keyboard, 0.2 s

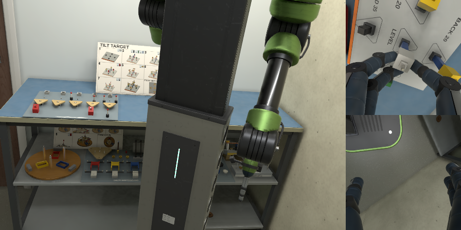R 396 751 1001, 7 98 19, 35 -21 91, 126, tips 0 -75 146, 12 74 147, -12 74 147. L 224 541 1649, 2 100 -2, -42 3 90, 11, tips 0 17 145, 12 -17 146, -12 -4 146. Base. Camera 1509, 5 42 91, 99 -12 0

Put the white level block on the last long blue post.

L> f5 x11
